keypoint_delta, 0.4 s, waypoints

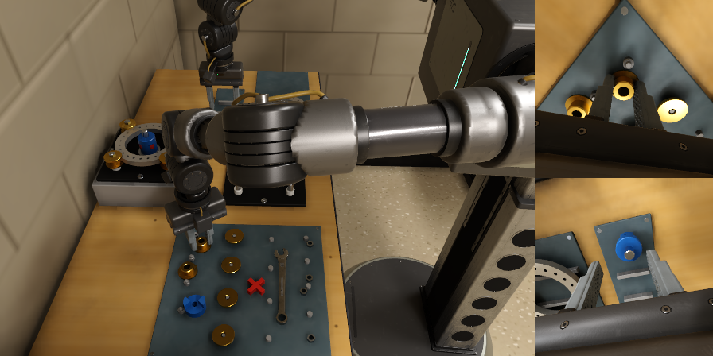R -119 651 998, 0 100 0, -100 0 2, 56. L -140 711 567, 0 100 0, 87 0 49, 25. Base. Camera 727, 0 68 73, 100 0 0

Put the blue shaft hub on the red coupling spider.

R494507504498501499498500501 L500500500478500488521500512
